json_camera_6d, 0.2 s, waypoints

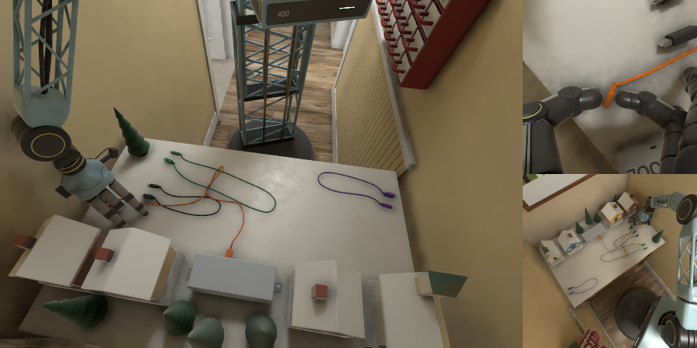R -442 86 729, 5 59 80, 82 43 -37, 14, tips 0 -21 157, 30 99 174, 0 17 159, -30 100 174. Base. Camera 676, 2 -54 -84
{"arm": {"position": [-0.442, 0.086, 0.729], "rotation": [0.568, -0.681, 0.463, 0.822, 0.431, -0.373], "gripper": 0.014, "thumb": [0.000, -0.021, 0.157], "index": [0.030, 0.099, 0.174], "middle": [0.000, 0.017, 0.159], "ring": [-0.030, 0.100, 0.174]}, "base": [0.000, 0.000, 0.000]}

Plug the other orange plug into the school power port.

{"arm": {"position": [-0.442, 0.084, 0.725], "rotation": [0.575, -0.679, 0.457, 0.818, 0.453, -0.356], "gripper": 0.014, "thumb": [0.000, -0.020, 0.157], "index": [0.030, 0.098, 0.174], "middle": [0.000, 0.018, 0.159], "ring": [-0.030, 0.100, 0.174]}, "base": [0.000, 0.000, 0.000]}
